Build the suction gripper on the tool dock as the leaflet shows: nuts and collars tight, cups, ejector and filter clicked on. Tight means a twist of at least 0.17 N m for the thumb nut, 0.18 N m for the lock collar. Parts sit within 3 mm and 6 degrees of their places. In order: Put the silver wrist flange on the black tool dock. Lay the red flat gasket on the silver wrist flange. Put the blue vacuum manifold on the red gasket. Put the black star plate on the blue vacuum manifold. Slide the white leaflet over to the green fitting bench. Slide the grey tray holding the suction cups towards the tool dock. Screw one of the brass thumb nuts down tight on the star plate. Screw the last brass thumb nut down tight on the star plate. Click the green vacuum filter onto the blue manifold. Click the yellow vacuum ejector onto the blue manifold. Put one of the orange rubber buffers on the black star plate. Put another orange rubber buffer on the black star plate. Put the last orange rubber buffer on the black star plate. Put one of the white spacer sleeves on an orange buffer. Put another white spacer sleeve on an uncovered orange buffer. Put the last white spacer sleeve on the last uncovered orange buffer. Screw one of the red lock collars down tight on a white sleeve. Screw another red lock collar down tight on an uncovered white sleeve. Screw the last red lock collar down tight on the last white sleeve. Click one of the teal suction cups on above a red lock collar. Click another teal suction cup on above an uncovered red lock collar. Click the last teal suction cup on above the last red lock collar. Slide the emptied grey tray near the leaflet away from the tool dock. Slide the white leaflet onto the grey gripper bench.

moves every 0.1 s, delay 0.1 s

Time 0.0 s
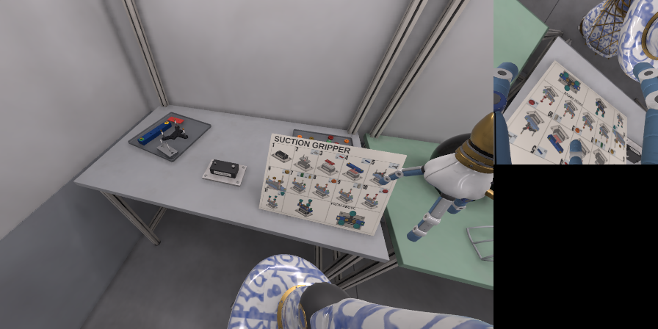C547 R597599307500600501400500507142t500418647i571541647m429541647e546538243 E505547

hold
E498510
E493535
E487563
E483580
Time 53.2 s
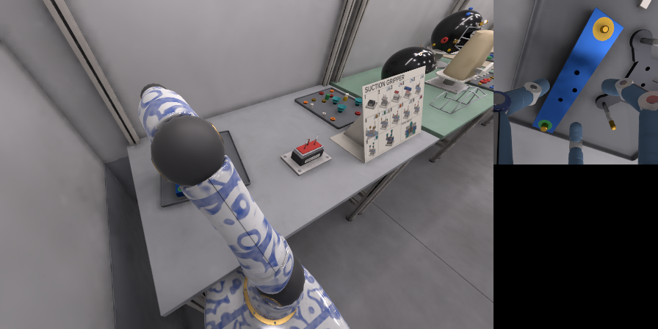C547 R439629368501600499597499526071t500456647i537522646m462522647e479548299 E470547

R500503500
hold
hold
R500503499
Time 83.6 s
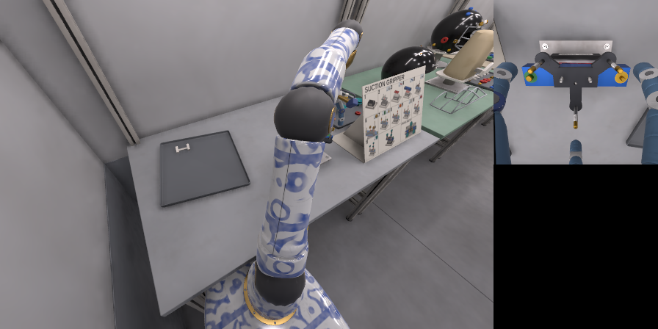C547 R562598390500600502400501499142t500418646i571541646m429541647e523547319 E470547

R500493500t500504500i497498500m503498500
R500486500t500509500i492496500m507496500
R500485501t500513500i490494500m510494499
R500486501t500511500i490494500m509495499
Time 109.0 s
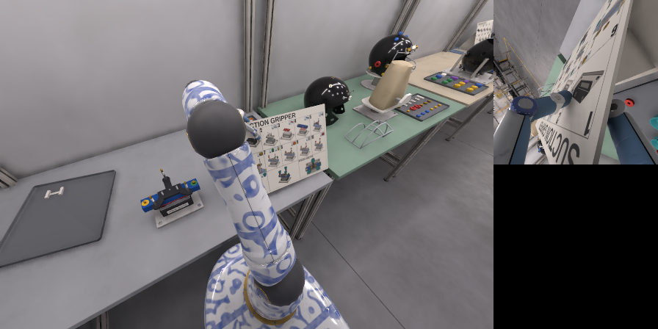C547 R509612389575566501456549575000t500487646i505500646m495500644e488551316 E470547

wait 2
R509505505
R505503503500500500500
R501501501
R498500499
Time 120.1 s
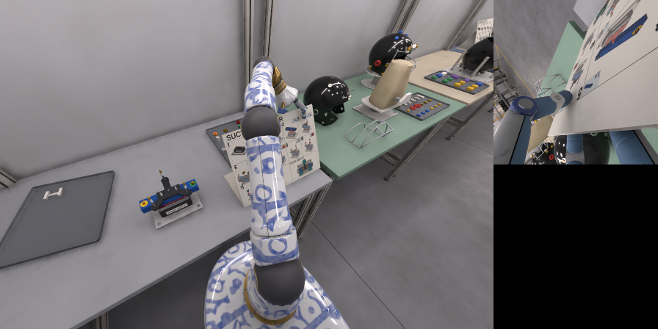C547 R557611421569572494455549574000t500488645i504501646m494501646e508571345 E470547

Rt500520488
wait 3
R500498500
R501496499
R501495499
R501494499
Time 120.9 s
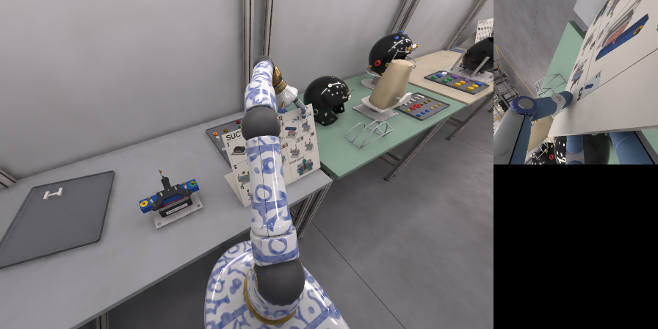C547 R557610421569573494455549574000t500488645i504501646m495501646e508570345 E470547

R501495499
R501495498
R501495498
R500496499
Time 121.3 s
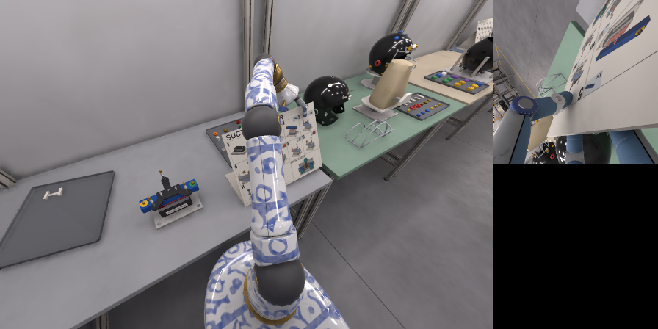C547 R558609420569573494455549574000t500488645i504501646m495501646e508570344 E470547

R500497500
hold
hold
hold
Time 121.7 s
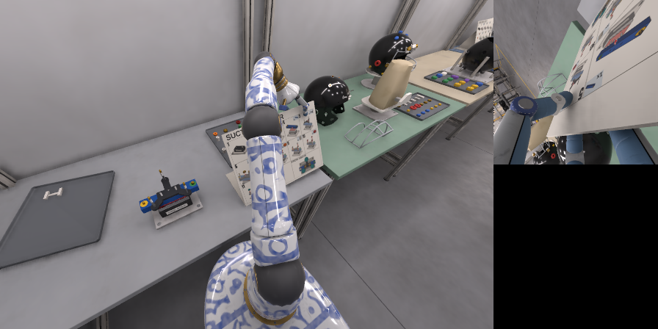C547 R558607420569572494455549574000t500488645i504501646m495501646e508570344 E470547

B500496500
B500486500
B500474500
B500466500
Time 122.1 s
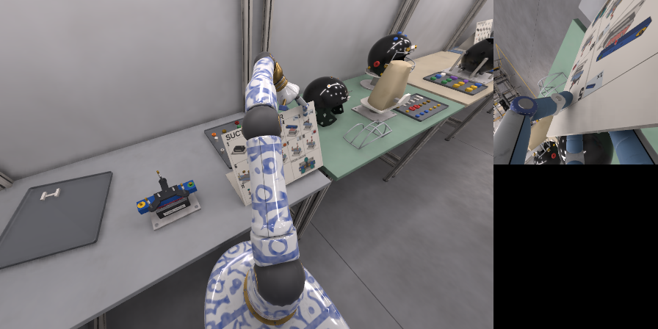C547 R558607420569572494455549574000t500488645i504501646m495501646e507570344 E470547

B500466500
B500473500
B500484500
hold
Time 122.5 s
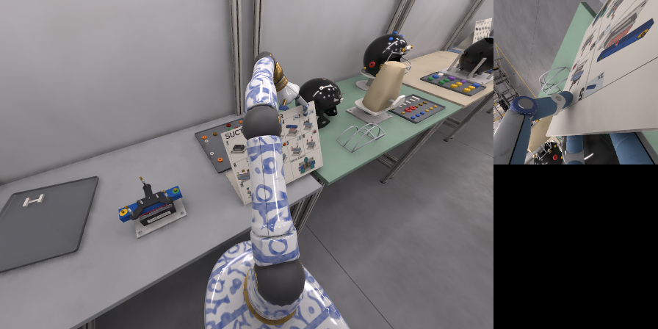C547 R558608420569573494455549574000t500488645i504501646m495501646e507570344 E470547

hold
hold
R501500500
hold
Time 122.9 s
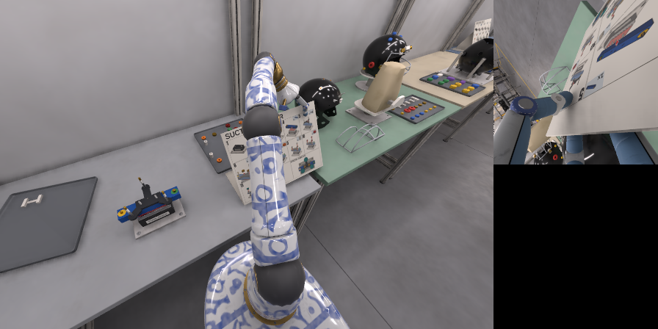C547 R558608420569572494455549574000t500488645i504501646m495501646e508570344 E470547

hold
R504499500
R509499501
R513499501
R515500501
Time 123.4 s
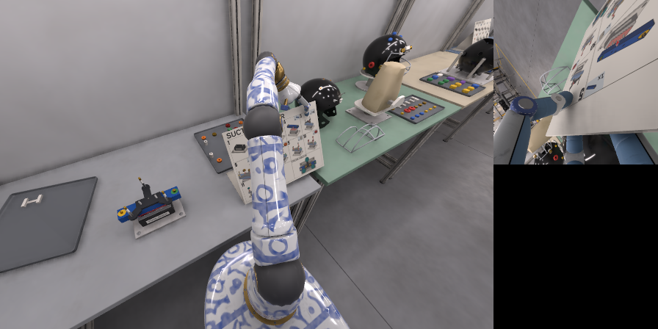C547 R560607420569572494455549574000t500488645i504501646m495501646e509570345 E470547

R516500501
R516499500
R516499500
R517499500m530485475
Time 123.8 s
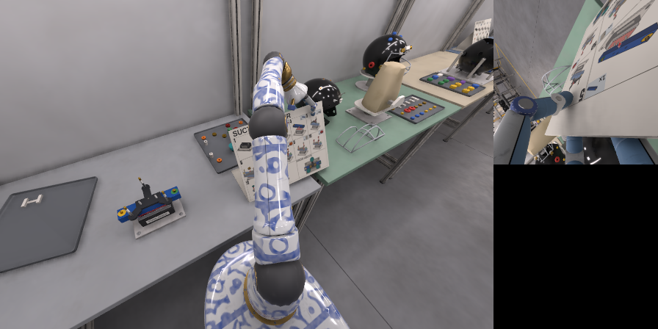C547 R567608421569573494455549574000t500488645i504501646m494501646e513571345 E470547

R517499501
R516499501
R512499501
R508500501
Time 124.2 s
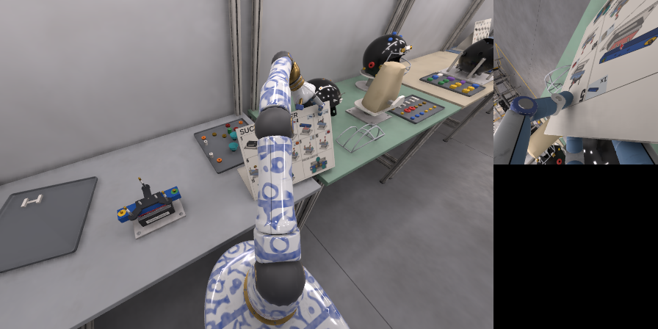C547 R574607421568573494455549574000t500488645i504501646m494501646e516572347 E470547

R504500500
R501499500
hold
hold
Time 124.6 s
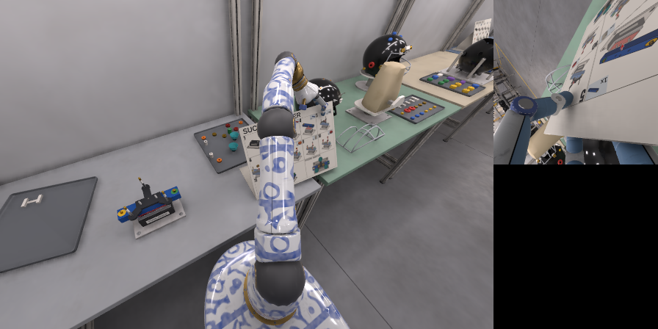C547 R576608421569573494455549574000t500488645i504501646m494501646e518573347 E470547

B500499500
B500493500
B500482500
B500471500
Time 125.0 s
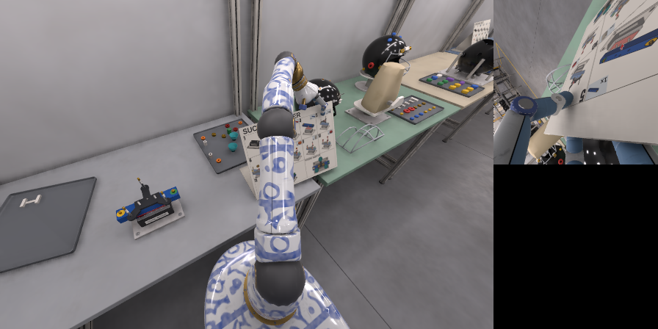C547 R576607421569572494455549574000t500488645i504501646m494501646e517573347 E470547

B500462500
B500456500
R501500500 B500456500
B500459500
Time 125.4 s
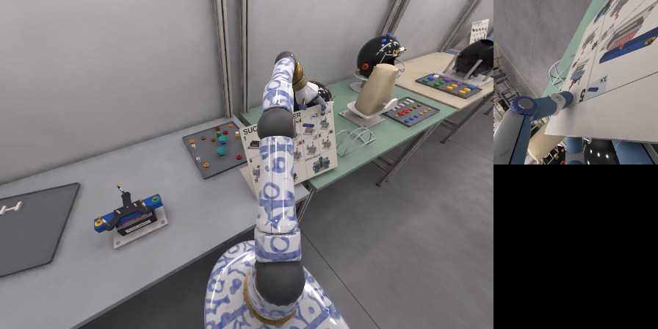C547 R576607421569572494455549574000t500488645i504501646m494501646e515573346 E470547

B500468500
B500477500
B500489500
hold
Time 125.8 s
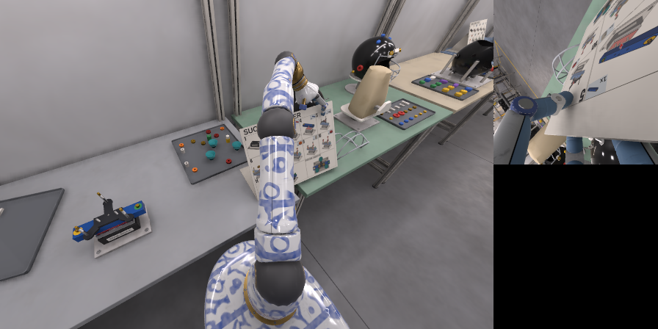C547 R576608421568573494455549574000t500488645i504501646m494501646e517573346 E470547

hold
hold
hold
hold
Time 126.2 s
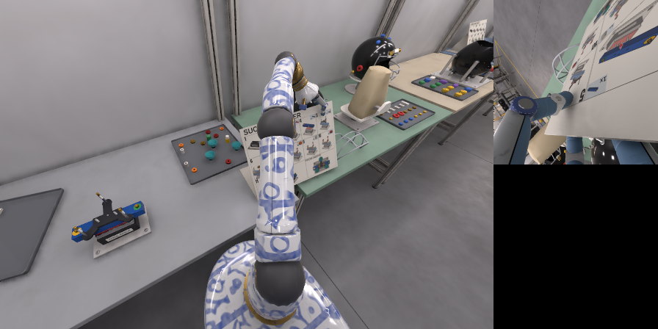C547 R576608421569572494455549574000t500488645i504501646m494501646e517573347 E470547

R500501500
R501503501
R502504501
R502504500
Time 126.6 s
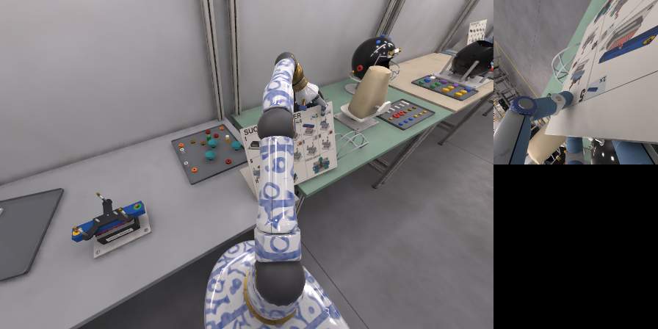C547 R577609422569572494455549574000t500488645i504501646m494501646e518573347 E470547

R502504500
R502503500
R501503501
hold
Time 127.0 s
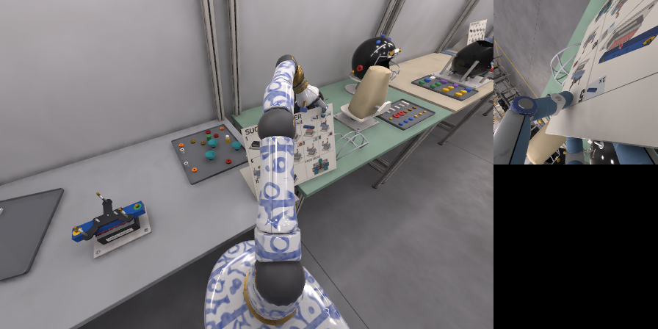C547 R577611422569572494455549574000t500488645i504501646m494501646e518573347 E470547

R500500500
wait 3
Rt500510495i484491489m516492489
Rt500501500i499500500m501500500
R500500500t500499500i501500500m499500500
Rt500499499i501501499m499500499
Rt500498499i501500499m499500499
Rt500498499i502500499m499501499
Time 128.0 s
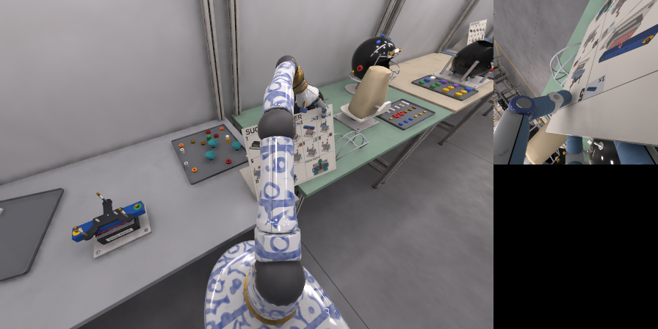C547 R578611422569572494455549574005t500485645i506503647m492503647e518574348 E470547

Rt500490501i512506500m490506500
Rt500484502i520512499m486510500
Rt500481501i523514499m482512500
Rt500483501i517511500m484511500
Rt500491500i509506501
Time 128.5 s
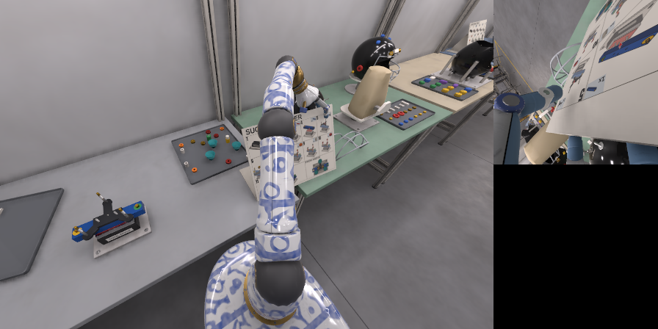C547 R578611422569572494455549574036t500470646i522512646m480511646e518574348 E470547

Rt500498500i503502501
Rt500502500
Rt500503500
hold
hold
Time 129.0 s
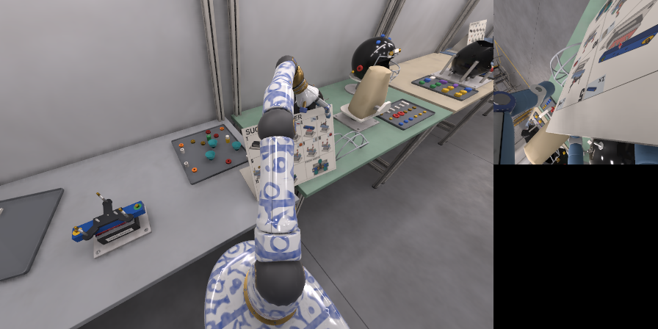C547 R578611422569572494455549574056t500464646i531518646m469518646e518574348 E470547

hold
R493491501502499500500
R484483503504498500500
R476476504505497501500
R471473503506496502500
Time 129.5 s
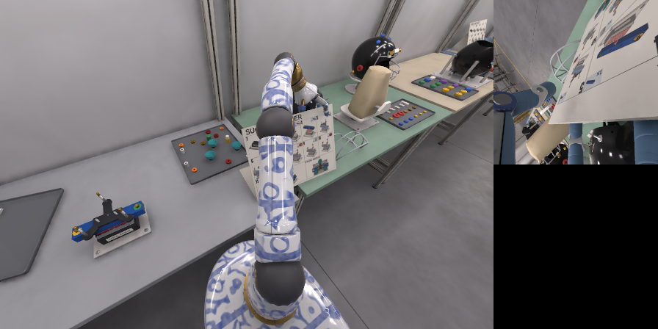C547 R574607423569573497454547575055t500464646i531518646m469518646e516572346 E470547

R469474495507495503500
R469476487506495505500t500499500i501500500m499500500
R469477483505496507500
R469480482504497509500t500498500i502501500m498501500
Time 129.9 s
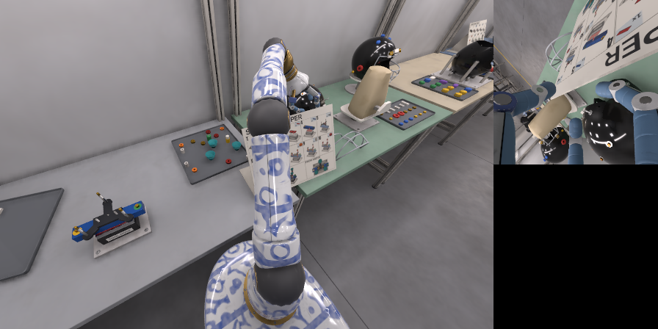C547 R561596421565575508447538576055t500464646i531518646m469518646e511561337 E470547

R467484480503497510500
R465488479502497510500t500498500i502501500m498501500
R464494479501498509500m499501500
R463498478500498508500t500497500i502502500m498502500
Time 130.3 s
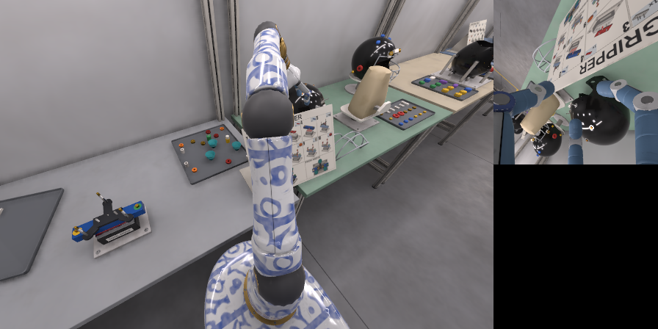C547 R546590413554583516438526574059t500462646i533519647m467519647e508550324 E470547

R464501478500498508500
R464502478499498508500t500497500i502502500m498501500
R464501479498498508500i502501500m498501500
R463501478497497508500t500498500i503501500m497501500
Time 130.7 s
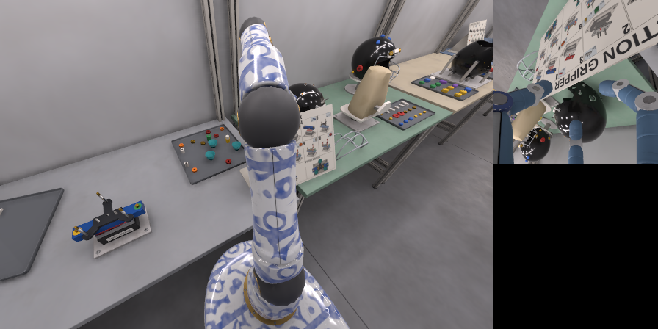C547 R530590404544588518434518572064t500459646i534520646m465520646e507544313 E470547

R464501478497497508500m498501500
R464500478498498508500
R464501480498497508500
R464503480498497509500
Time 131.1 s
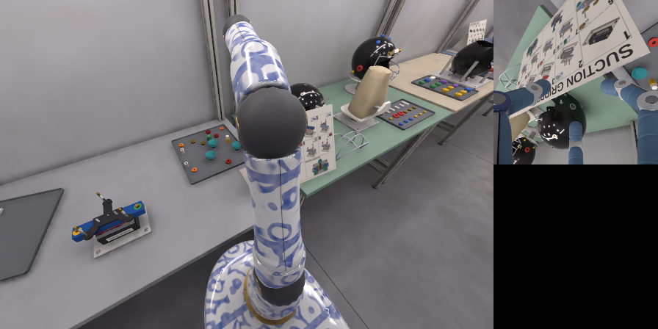C547 R513591394533593517429512569069t500458646i537521646m463521646e507541304 E470547

R463505483498497509500
R461506486499497508500
R460509488499496508500
R460511490499496508500
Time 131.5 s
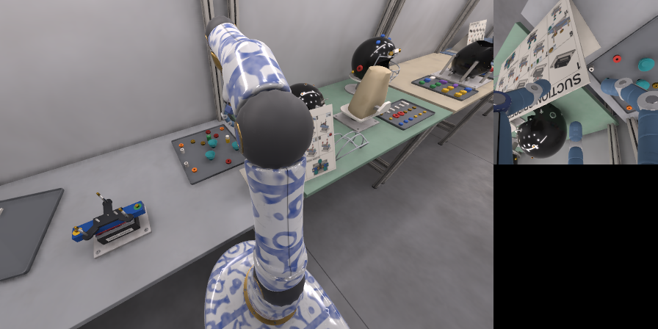C547 R496593386521596517425505566069t500458646i537521646m463521646e507539299 E470547

R462512493499496507500
R462514497500496507500
R463517501500496507500
R463521504499496507500
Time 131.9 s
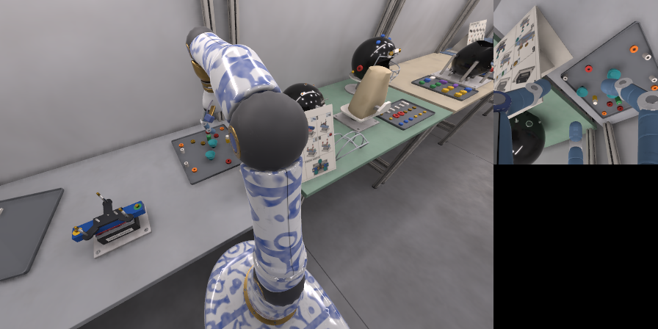C547 R477599383508598517420496560069t500458646i537521646m463521646e504540300 E470547

R466524510499496506500
R469527515499496505500
R473529517499496504500
R476529518500496504500
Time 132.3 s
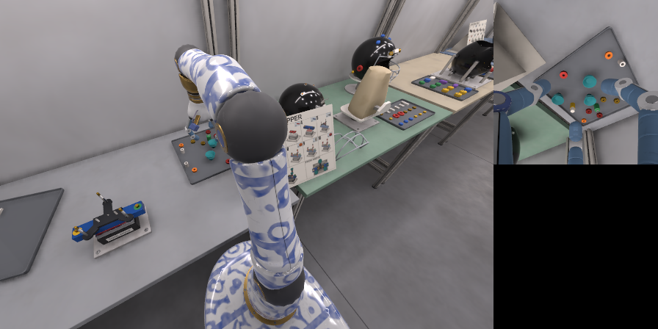C547 R463609387501599516418492556069t500458646i537521646m463521646e500543306 E470547

R478530519500496503500
R479531520500497503500
R480531521501498503500
R480530521501498502500
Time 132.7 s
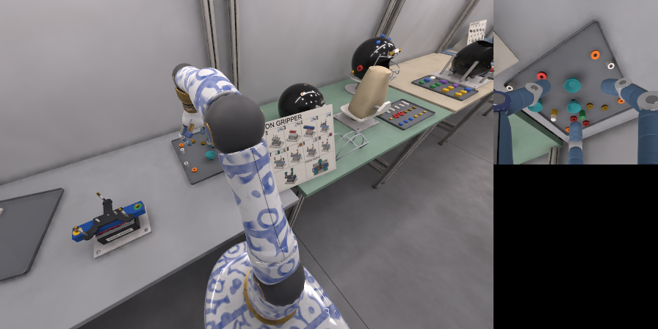C547 R453622395496599514415489552069t500458646i537521646m463521646e494549316 E470547

R479531520500498501500
R479533520500498500500
R480533520499498500500
R480534519498499499500
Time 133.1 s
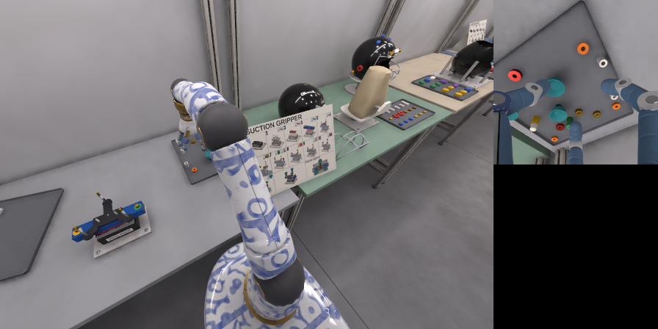C547 R444636404494599513414488550069t500458646i537521646m463521646e487559326 E470547

R481535519496499497500
R482533518495499497500
R486526515496500498500
R492517510498500498500
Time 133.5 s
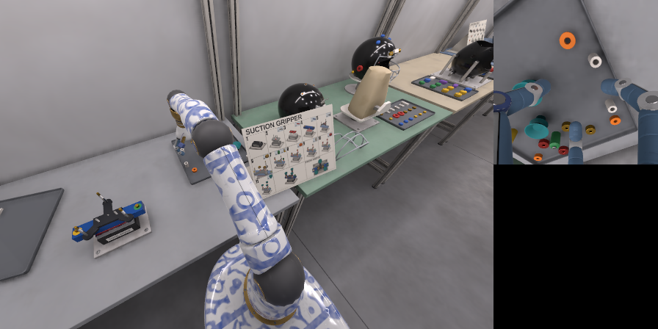C547 R434652412498600506413496549069t500458646i537521646m463521646e477582341 E470547

R496508504499500499500
hold
hold
hold
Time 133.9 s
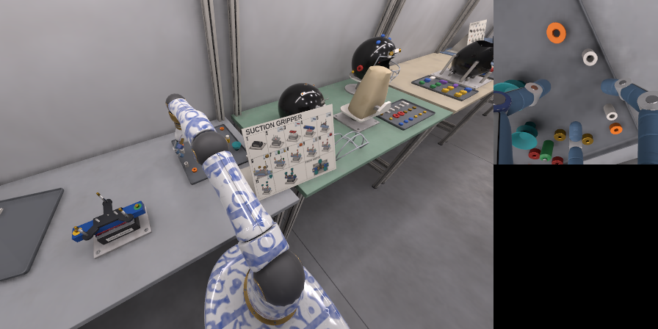C547 R433655414500600504413498549069t500458646i537521646m463521646e475587343 E470547

hold
hold
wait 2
R501503501
R501507500
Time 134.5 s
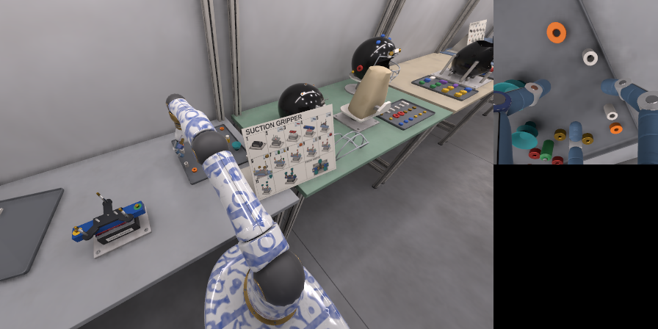C547 R433656414500600504413497549069t500458646i537521646m463521646e475587343 E470547

R501511500
R500513499
R500514499
R499513500
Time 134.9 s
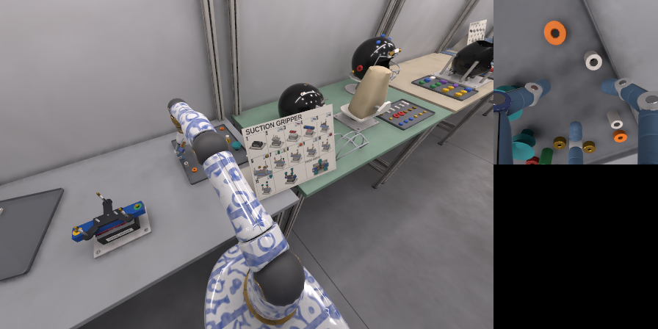C547 R433661414500600504413498549069t500458646i537521646m463521646e475587343 E470547

R499510500
R499507500
R500503500
hold
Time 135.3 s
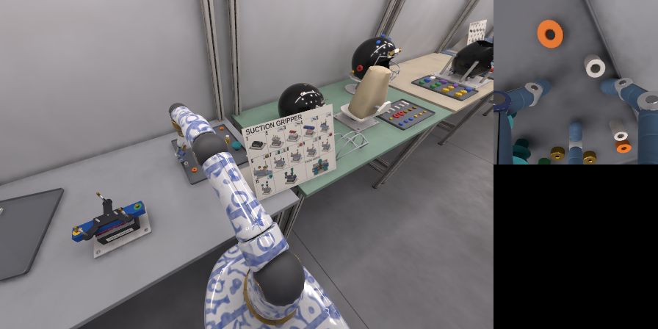C547 R433665414500600504413498549069t500458646i537521646m463521646e475589343 E470547

hold
R499500499
R498500499t500499500
R497500498
R496500498
R496500497
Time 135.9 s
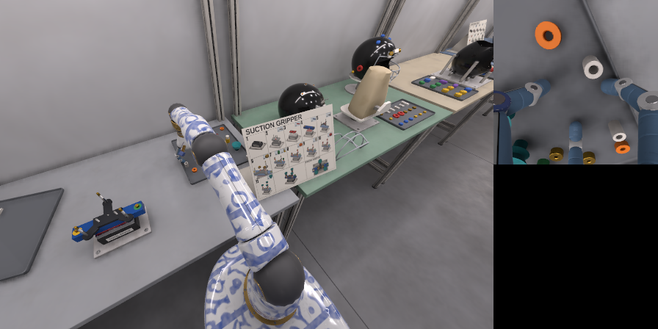C547 R432665413500600504413498549069t500457646i537521646m463521646e474589343 E470547

R495500497
R496500497
Ri504502501
R499500499
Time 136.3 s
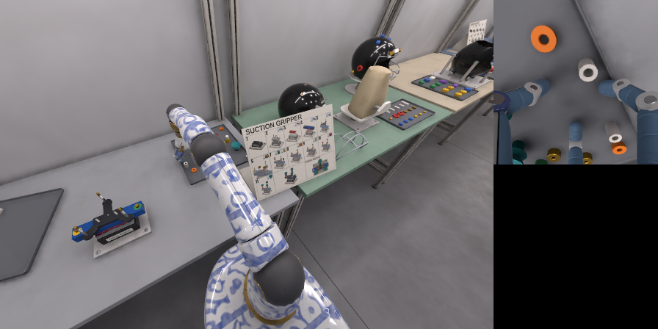C547 R430665412499600504413497549067t500457646i534520646m463521646e474588343 E470547

Ri505503501
Ri506503501
hold
Ri506503501
Ri507503501 B500506500
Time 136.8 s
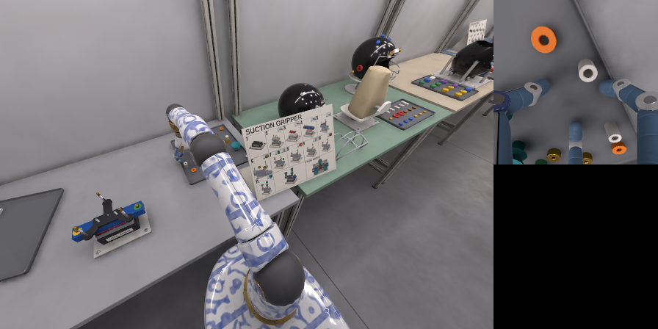C547 R430665412499600504413497549068t500457646i535520646m463521646e474588343 E470547

B500517500
B500529500
B500538500
B500543500
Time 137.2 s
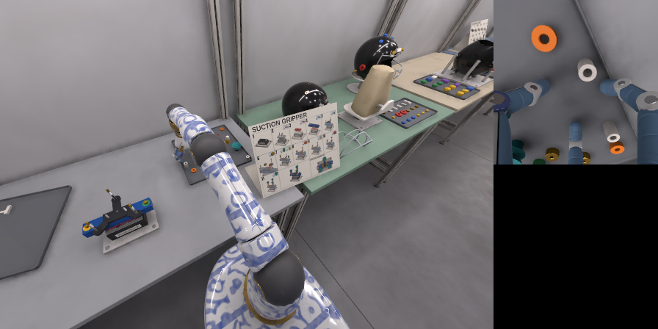C547 R430664412499600504413497549069t500457646i536521647m463521646e475588344 E470547

Ri506503500 B500545500
B500543500
B500537500
Ri504502500 B500527500
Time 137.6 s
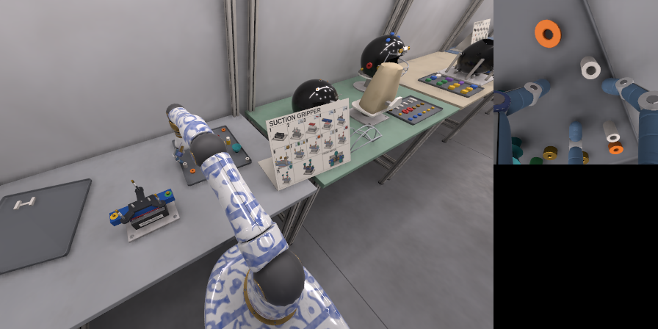C547 R430664412499600504413497549071t500457646i539522647m463521646e476588344 E470547

B500517500
Ri502501500
Ri501501501
hold
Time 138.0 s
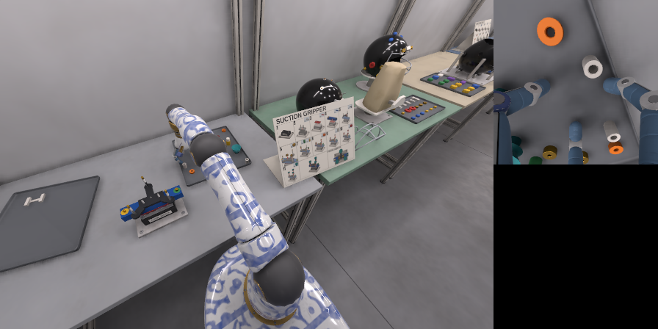C547 R430665412499600504413497549072t500457646i540523647m463521646e473588342 E470547

Ri499500500
Rt500502500i498499500m503498500
Rt500500501i498499500m499500500
Ri498499500
R500500500t500499500m499501500
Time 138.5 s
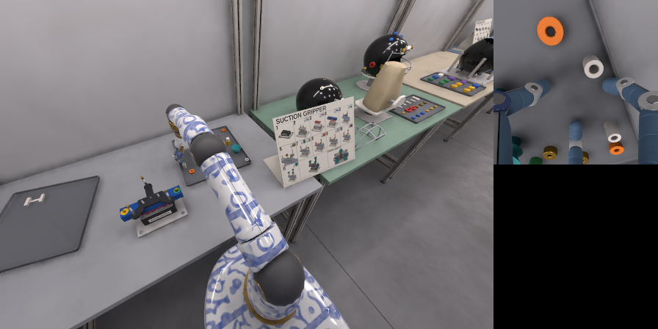C547 R430665412500600504413498549069t500458647i538522647m463521646e474588342 E470547

hold
hold
R501491500
R503482499t500503500i497498500m502499500
R508476496500497500500t500505499i493496499m506496499
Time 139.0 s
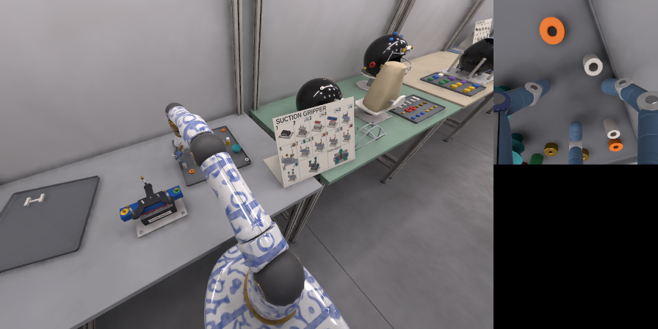C547 R430662412499600504413497549070t500457646i537521647m463521646e474588342 E470547

R514475493499495500500t500514497i483490495m517490496
R521480488498492499500t500503500i497498500m503498500
R525487485498490499500t500503501i497498501m502499501
R528493485499489499500t500501502i500500502m500500502
